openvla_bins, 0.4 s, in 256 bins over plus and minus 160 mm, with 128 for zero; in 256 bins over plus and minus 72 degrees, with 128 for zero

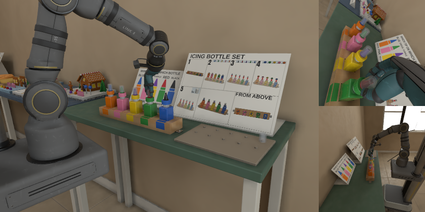R -36 -50 896, 4 96 28, -27 -26 93, 20, tips 12 24 104, 20 56 105, 6 55 104. Base. Camera 329, -4 -96 -28

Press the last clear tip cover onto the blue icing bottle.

161 108 102 129 162 138 125 128 123 128 128 133 128 128 133 129 128 128 128
